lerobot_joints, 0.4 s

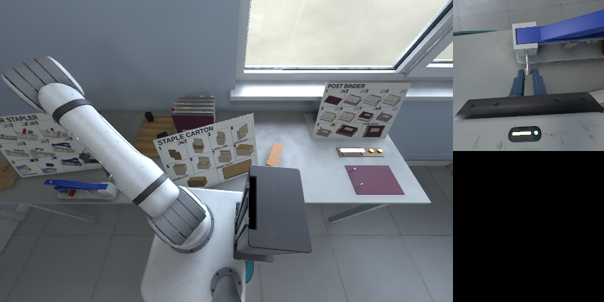R joints 35 53 99 30 51 -153, 502 -205 55, -3 49 -87, 100 7 1, 14. Torso joints 556. Base. Head -85 58. Camera -70 81 793, 5 -53 -85, -100 -9 0
{"j1.pos": 35.0, "j2.pos": 52.7, "j3.pos": 99.3, "j4.pos": 29.6, "j5.pos": 51.3, "j6.pos": -152.7, "grip.pos": 13, "t1.pos": 556.1, "forward.pos": 0.0, "left.pos": 0.0, "turn_left.pos": 0.0, "pan.pos": -85.0, "tilt.pos": 57.9}

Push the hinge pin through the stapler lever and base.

{"j1.pos": 34.8, "j2.pos": 52.5, "j3.pos": 99.8, "j4.pos": 29.9, "j5.pos": 51.2, "j6.pos": -152.8, "grip.pos": 0, "t1.pos": 556.2, "forward.pos": -0.1, "left.pos": 0.0, "turn_left.pos": 0.0, "pan.pos": -84.9, "tilt.pos": 57.9}
